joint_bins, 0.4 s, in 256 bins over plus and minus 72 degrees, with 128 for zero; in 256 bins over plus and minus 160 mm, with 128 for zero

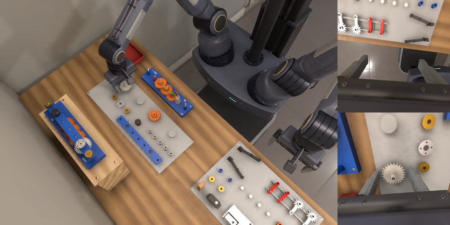R joints 2 27 -1 91 -22 63 -80, 490 -271 27, 0 0 -100, 100 -5 0, 62. L joints 11 -5 1 98 -20 83 -8, 342 354 170, 0 0 -100, 0 -100 0, 110. Torso joints 381. Base. Camera 723 279 990, -26 -32 -91, -71 70 -4

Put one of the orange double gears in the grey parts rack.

121 117 130 134 128 136 135 144 128 128 128 128 128 128 128 255 128 128 128 128
